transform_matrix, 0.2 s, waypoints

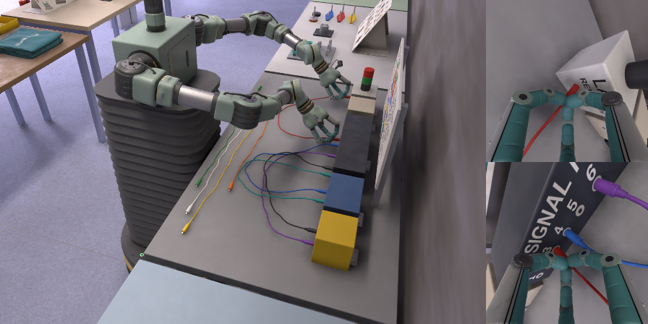R 659 95 39, 69 2 -72, -72 -2 -69, 1, tips 0 -7 130, 9 3 134, -9 3 134. L 657 430 39, 70 -2 -71, 71 -3 70, 2, tips 0 7 130, 9 -4 133, -9 -3 133. Base. Camera 733 -1167 896, -25 74 -62, 95 32 1
right matrix: 0.031 -0.719 0.694 0.659 -1.000 -0.024 0.020 0.095 0.003 -0.694 -0.720 0.039; gripper: 0.001; thumb: 0.000 -0.007 0.130; index: 0.009 0.003 0.134; middle: -0.009 0.003 0.134
left matrix: 0.032 0.709 0.704 0.657 0.999 -0.027 -0.018 0.430 0.006 0.705 -0.710 0.039; gripper: 0.002; thumb: 0.000 0.007 0.130; index: 0.009 -0.004 0.133; middle: -0.009 -0.003 0.133
base: 0.000 0.000 0.000

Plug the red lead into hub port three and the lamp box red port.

right matrix: 0.030 -0.720 0.693 0.657 -1.000 -0.023 0.020 0.095 0.002 -0.693 -0.721 0.039; gripper: 0.000; thumb: 0.000 -0.009 0.131; index: 0.007 0.004 0.130; middle: -0.006 0.003 0.130
left matrix: 0.033 0.709 0.704 0.656 0.999 -0.028 -0.018 0.430 0.006 0.704 -0.710 0.039; gripper: 0.000; thumb: 0.000 0.010 0.131; index: 0.007 -0.004 0.129; middle: -0.007 -0.004 0.130
